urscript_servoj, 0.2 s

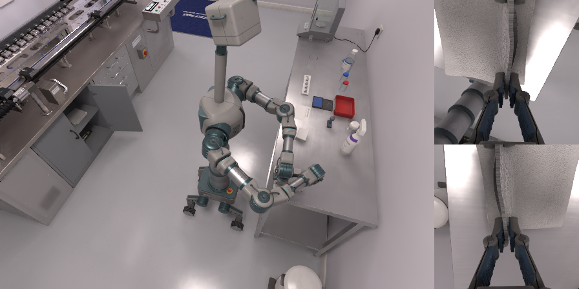R joints 85 38 -88 89 97 -85 -141, 511 -157 955, -13 18 -98, -19 96 20, 6. L joints 98 -22 -106 65 -79 88 -83, 405 -182 957, 3 22 -97, 22 -95 -21, 6. Torso joints 387. Base. Camera 263 -900 2213, -17 56 -81, 95 30 0
servoj([1.4868, 0.6620, -1.5342, 1.5553, 1.6972, -1.4849, -2.4611]) # right
rq_move(239) # right
servoj([1.7163, -0.3811, -1.8560, 1.1311, -1.3805, 1.5420, -1.4534]) # left
rq_move(239) # left
set_torso([0.387])
set_base([0.000, 0.000, 0.0000])

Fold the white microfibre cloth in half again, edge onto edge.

servoj([1.4588, 0.6752, -1.5357, 1.5534, 1.6798, -1.4555, -2.4815]) # right
rq_move(242) # right
servoj([1.6738, -0.4074, -1.8678, 1.0846, -1.4071, 1.5381, -1.4656]) # left
rq_move(243) # left
set_base([0.000, 0.000, -0.0001])
